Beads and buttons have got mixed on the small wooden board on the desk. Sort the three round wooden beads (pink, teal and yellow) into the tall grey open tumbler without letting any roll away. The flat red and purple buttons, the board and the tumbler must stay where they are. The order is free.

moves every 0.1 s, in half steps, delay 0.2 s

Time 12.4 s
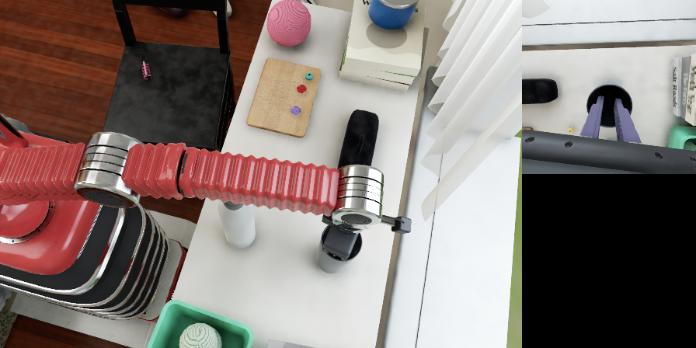C567 R537737310507600498456501410022

R471478547496498491505
R470484551493498487500
R465486558492500484500
R461488566491500482510
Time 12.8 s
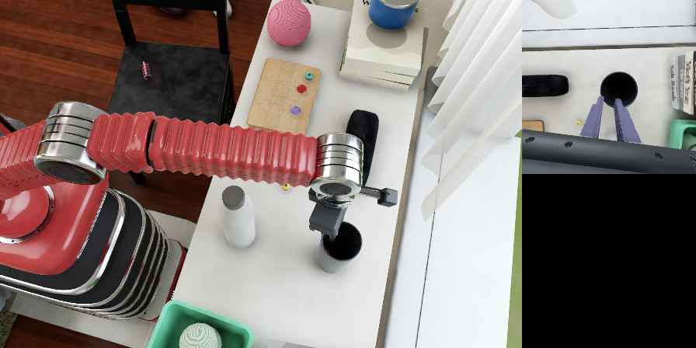C567 R532733318513599495457501410022

R457492573490498478500
R453494582489498474504
R448502588487498472500
R447512590486498470500
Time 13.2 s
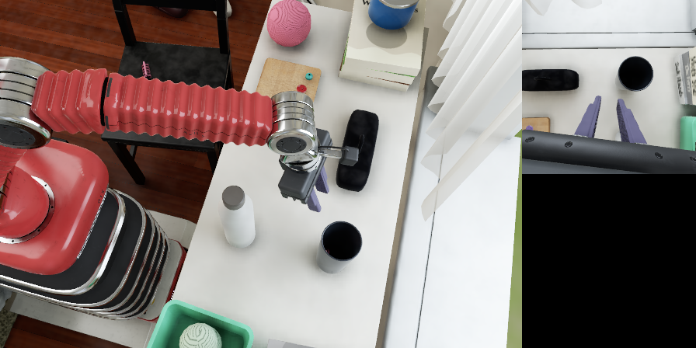C567 R524732333529595488458502409036

R448528588486500470500
R452546578487500472500
R465564558488498476500
R478574536490498478500
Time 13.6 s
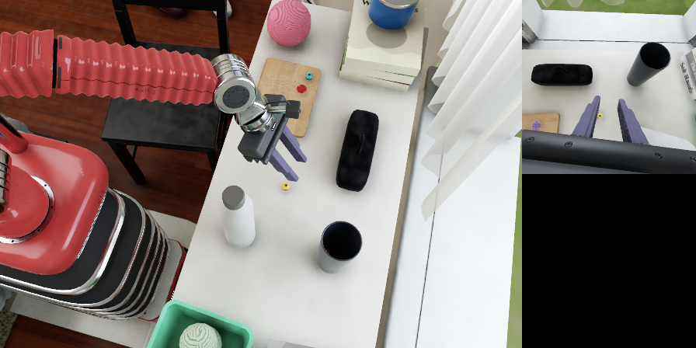C567 R514738350548585479459500409036

R490588517494500483500
R497600503496500491500
R500600494
R504588491500500498500
